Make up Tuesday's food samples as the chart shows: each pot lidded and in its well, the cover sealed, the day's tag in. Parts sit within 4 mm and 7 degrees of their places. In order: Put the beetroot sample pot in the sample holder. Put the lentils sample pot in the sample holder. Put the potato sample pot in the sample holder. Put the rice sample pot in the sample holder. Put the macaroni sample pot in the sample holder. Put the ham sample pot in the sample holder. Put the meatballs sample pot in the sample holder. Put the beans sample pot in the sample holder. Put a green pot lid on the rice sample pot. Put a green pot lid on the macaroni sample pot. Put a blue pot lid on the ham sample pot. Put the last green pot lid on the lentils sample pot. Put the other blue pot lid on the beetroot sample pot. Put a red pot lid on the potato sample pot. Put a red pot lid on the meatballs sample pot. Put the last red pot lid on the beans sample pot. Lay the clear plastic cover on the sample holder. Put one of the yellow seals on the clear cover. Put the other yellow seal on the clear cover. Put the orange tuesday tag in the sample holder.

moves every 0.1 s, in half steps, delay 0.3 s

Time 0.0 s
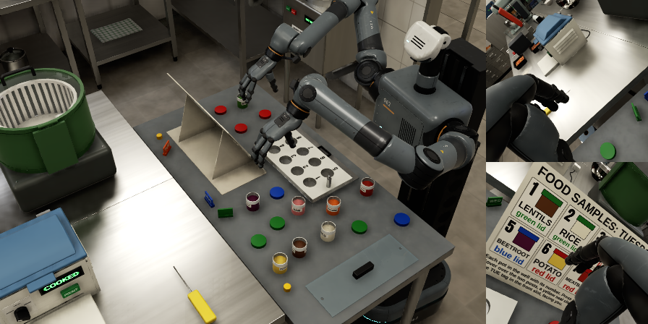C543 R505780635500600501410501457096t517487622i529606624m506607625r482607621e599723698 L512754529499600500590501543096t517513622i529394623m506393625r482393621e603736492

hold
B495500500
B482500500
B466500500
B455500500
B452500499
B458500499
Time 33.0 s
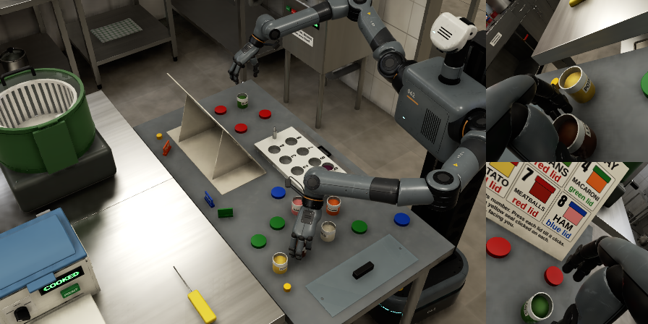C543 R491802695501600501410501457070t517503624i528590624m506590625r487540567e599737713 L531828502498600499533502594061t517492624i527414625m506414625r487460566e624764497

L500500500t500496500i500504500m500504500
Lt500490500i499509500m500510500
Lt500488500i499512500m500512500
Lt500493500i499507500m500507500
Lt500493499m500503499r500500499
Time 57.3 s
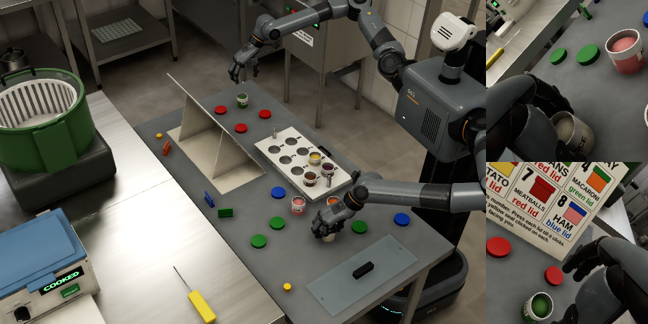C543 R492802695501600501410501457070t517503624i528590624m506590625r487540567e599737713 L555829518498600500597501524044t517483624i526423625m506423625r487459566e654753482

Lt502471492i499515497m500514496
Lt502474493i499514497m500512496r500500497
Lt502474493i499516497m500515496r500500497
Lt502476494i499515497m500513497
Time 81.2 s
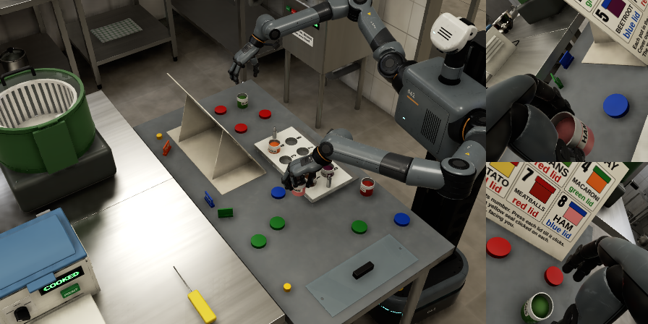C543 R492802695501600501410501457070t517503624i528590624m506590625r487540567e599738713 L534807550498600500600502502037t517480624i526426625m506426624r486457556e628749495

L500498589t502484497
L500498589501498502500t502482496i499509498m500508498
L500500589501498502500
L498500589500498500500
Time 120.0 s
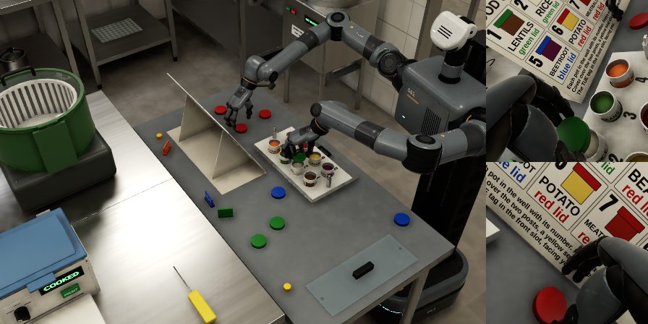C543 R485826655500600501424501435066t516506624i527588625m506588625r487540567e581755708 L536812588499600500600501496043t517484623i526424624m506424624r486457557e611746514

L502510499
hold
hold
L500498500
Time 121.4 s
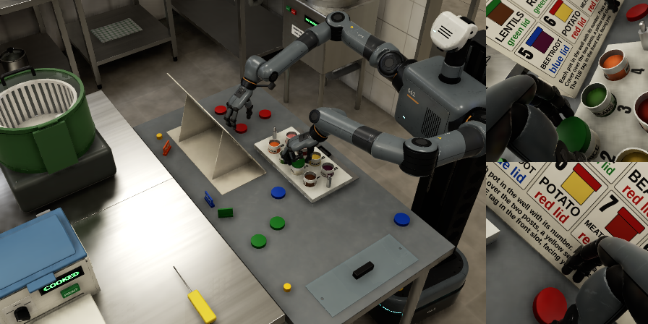C543 R486825655500600501424501435066t516506624i527588625m506588625r487540567e581755708 L536818588499600500600501496043t517484623i526424624m506424624r486457557e610749514

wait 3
L502502499
L502504499
L500504500
L500504500
L500504500
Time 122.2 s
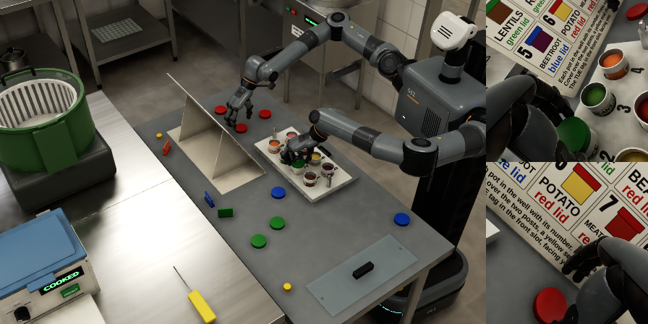C543 R486825655500600501424501435066t516506624i527588625m506588625r487540567e581755708 L536819588499600500600501496043t517484623i526424624m506424624r486457557e610749514

L502504499
L502504499
L500504500
L500504500
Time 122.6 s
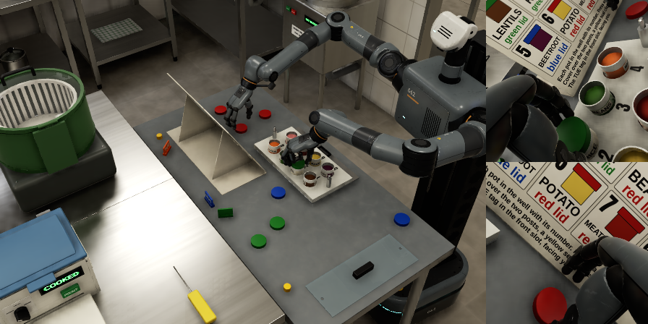C543 R486825655500600501424501435066t516506624i527588625m506588625r487540567e581755708 L536820588499600500600501496043t517484623i526424624m506424624r486457557e610749514

L500504500
L500504500
L499504498
L501506498t502490499i500505500
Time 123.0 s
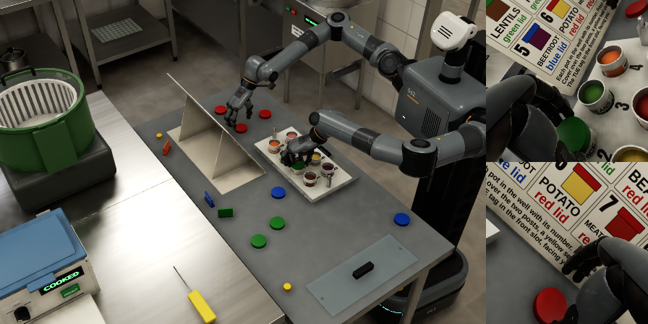C543 R486825655500600501424501435066t516506624i527588625m506588625r487540567e581755708 L536821588499600500600501496043t517484623i526424624m506424624r486457557e610750515

L501508498
hold
L500500500
hold
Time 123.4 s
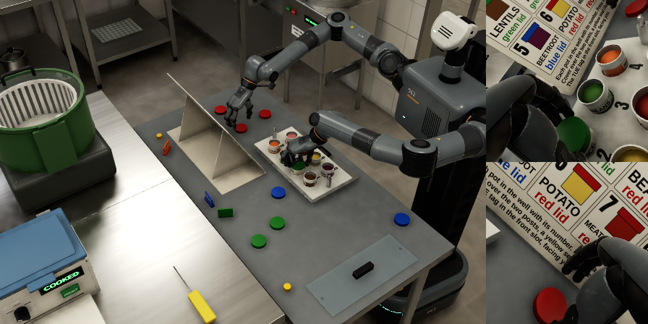C543 R486825655500600501424501435066t516506624i527588625m506588625r487540567e581755708 L536821588498600501600502496043t517484623i526424624m506424624r486457557e610750514

hold
hold
hold
hold
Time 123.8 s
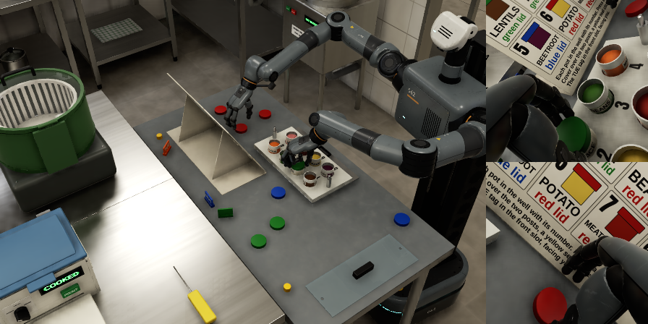C543 R486825655500600501424501435066t516506624i527588625m506588625r487540567e581755708 L536821588498600500600502496044t517484623i526424625m506424624r486457557e610750515

L502498499
L502494499t501491499m500504500
L500494500i500505499
L500492500t500492499
Li500504499m500504499
Lt500493499
Li500504500m500503499r500500501
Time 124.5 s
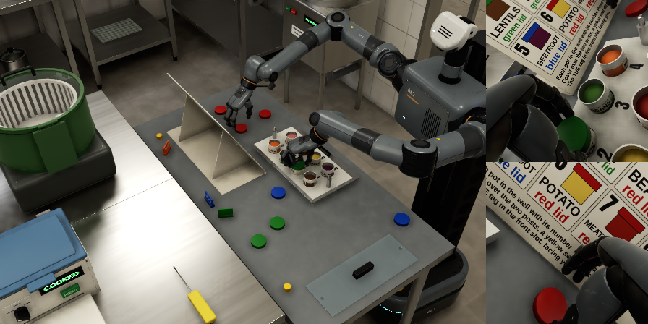C543 R485826655500600501424501435066t516506624i527588625m506588625r487540567e581755708 L536821588499600500600501496044t517484624i526424625m506424625r486457557e610750514

Lt501492499
Lt501491499i500505500m500504499
L500502500r500500499
L500506500
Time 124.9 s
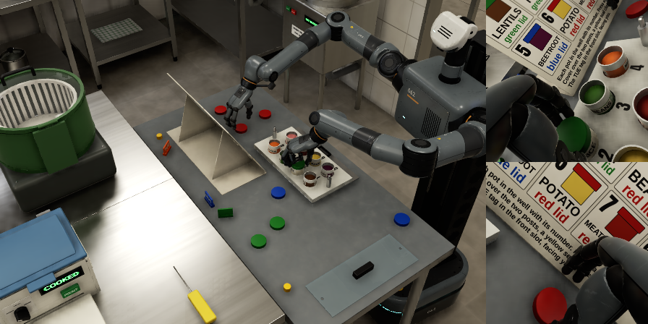C543 R486825655500600501424501435066t516506624i527588625m506588625r487540567e581755708 L536820588499600500600501496044t517484623i526424625m506424625r486457557e610750514

L502508499t500492499i500504499
L502506499
Lt500493499m500503499r500500501
hold
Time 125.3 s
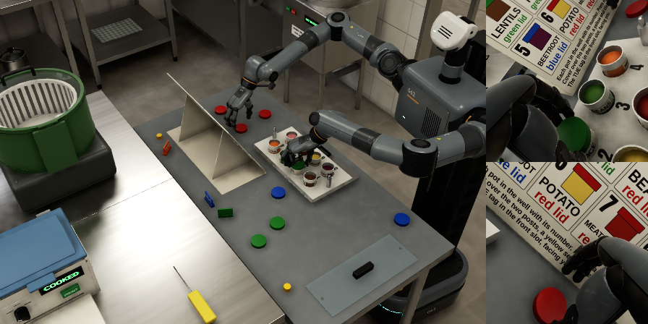C543 R486825655500600501424501435066t516506624i527588625m506588625r487540567e581755708 L536821588499600500600501496044t517484623i526424625m506424625r486457557e610750514

Lt501491499m500504499
Lt501490499i500505499m500505499
Lt501492500i500504500m500504500r500500499
Lt500497500i500501500m500501500r500500499
Lt500501500i500499500m500499500r500501500
Lt500502500i500499500m500499500r500500501
L500502500t500502500i500498500m500498500
Lt500503500i500498500m500497500
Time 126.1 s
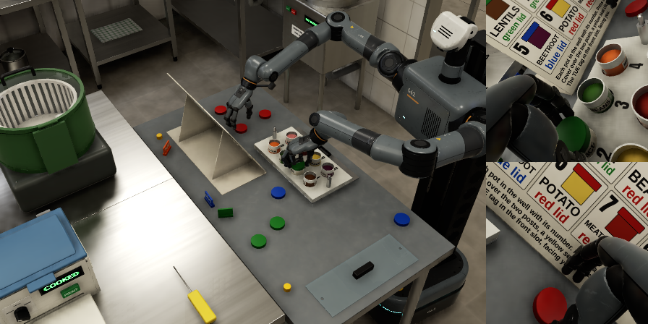C543 R486825655500600501424501435066t516506624i527588625m506588625r487540567e581755708 L536821588498600500600502496045t517485624i526423625m506423625r486457557e610750514

Lt500505500i501494500m500494500r500500501
Lr500501504
Lr500502506
Lr500502506
L500496500r500501505
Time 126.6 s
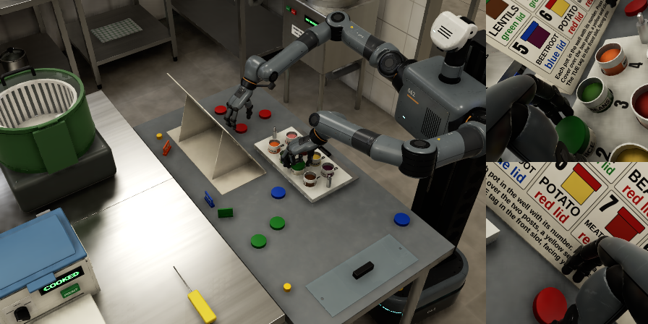C543 R486825655500600501424501435066t516506624i527588625m506588625r487540567e581755708 L536822588499600500600501496052t517488624i527420625m506420625r486457558e610750514

L502478499
L501460496
L493452479500496500500r500500501
L485454458500494500500
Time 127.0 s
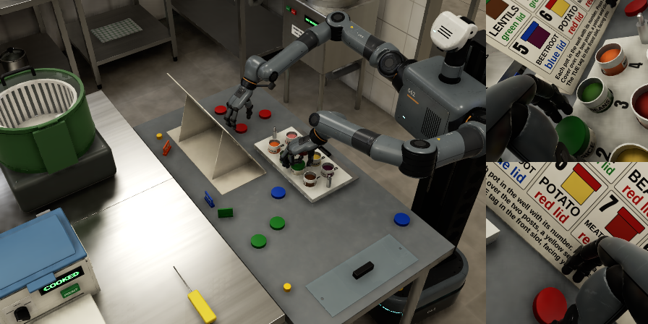C543 R486825655500600501424501435066t516506624i527588625m506588625r487540567e581755708 L536821588499600500600501496058t516491624i527416625m506416625r487460565e610750514

L477472436500490500500
L471492421500488500500t500502500i500497500m500497500
L470502415500486500500t500503500
L472504414500486500500m500497500
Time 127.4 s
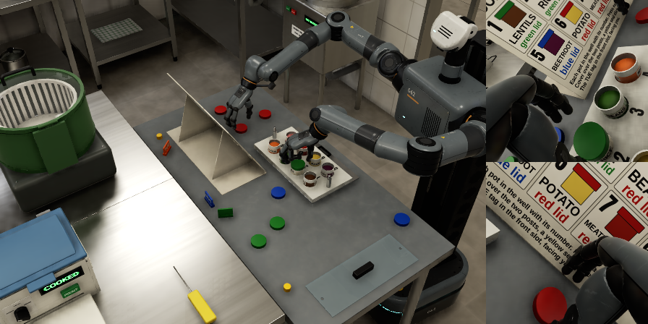C543 R486825655500600501424501435066t516506624i527588625m506588625r487540567e581755708 L535812584498600500600502499058t516491624i527416625m506416625r487460567e612746512

L470502417500486500500
L470502417500486500500
L470502417500486500500
L470502415500486500500
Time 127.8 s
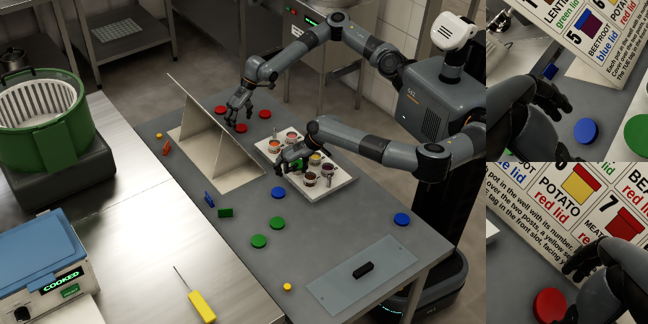C543 R486825655500600501424501435066t516506624i527588625m506588625r487540567e581755708 L528811566498600500600502508063t516493624i527413625m506414625r487460567e617747506

L470500415500486500500
L471504419500488500500
L471524429501490502500
L477548444499492502500
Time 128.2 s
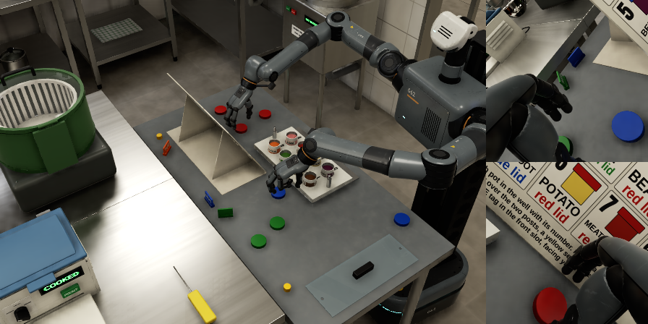C543 R486825655500600501424501435066t516506624i527588625m506588625r487540567e581755708 L522812548499600500598501519064t516493624i527413625m506413625r487460567e620749502

L488564468498494501500
L496564493
L501554502
L502540499
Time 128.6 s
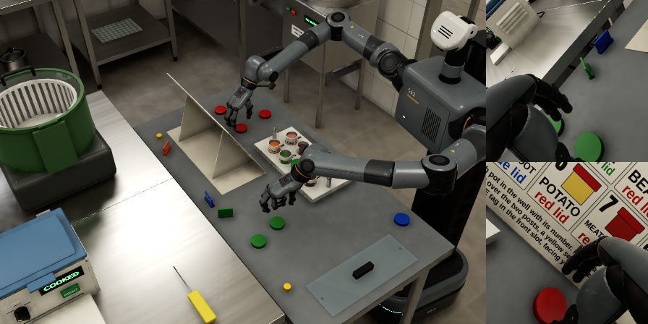C543 R486825655500600501424501435066t516506624i527588625m506588625r487540567e581755708 L516817533498600500596501526064t516494624i527413625m506413625r487460567e620754501

L502528499
L502522499
L500514500
L500510500
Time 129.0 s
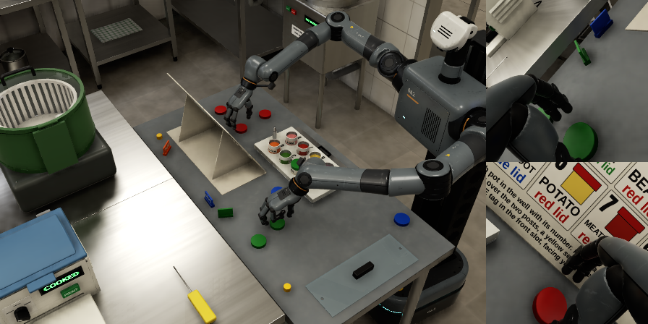C543 R486825655500600501424501435066t516506624i527588625m506588625r487540567e581755708 L515829531498600500596501527064t516494624i527413625m506413625r487460567e619759502

hold
hold
hold
L500500500t500498500i500501500m500501500
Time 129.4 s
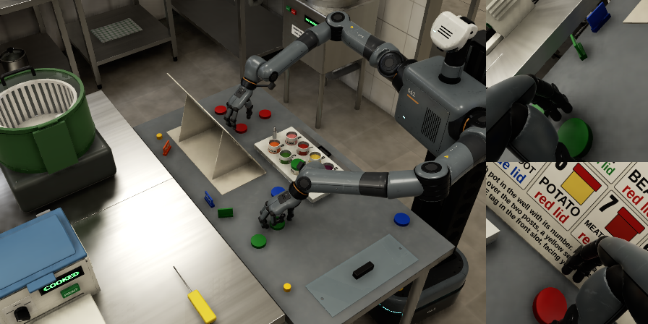C543 R486825655500600501424501435066t516506624i527588625m506588625r487540567e581755708 L515832531498600500596502527064t516494624i527413625m506413625r487460567e618760502

L500504500t501492500i500504500m500504500r500500499
L500506500t500497500i500502500m500502500r500500501
L500506500t500494500i500503500m500503500r500500499
L500504500t500501500i500501500m500501500r500500501
L500504500
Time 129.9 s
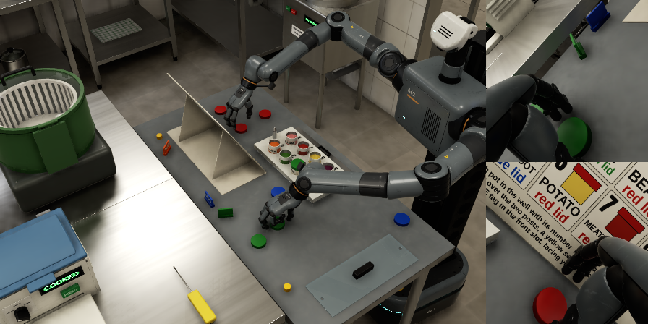C543 R486825655500600501424501435066t516506624i527588625m506588625r487540567e581755708 L515833531498600500596502527061t517492624i527414625m506414625r487460567e618760502

L500500500t500502500
hold
Lt500502500
Lt500501500
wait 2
